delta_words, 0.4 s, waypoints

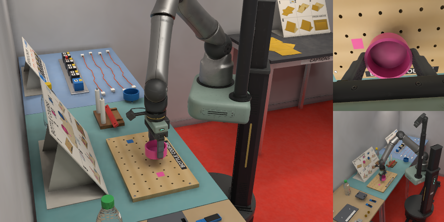R -28 748 1158, 0 100 1, -36 -1 93, 76. Base. Camera 1546, 1 46 89, 100 -1 0

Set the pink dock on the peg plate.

R right 16 down 21 near 69 ccw 17 close 10 B500500500
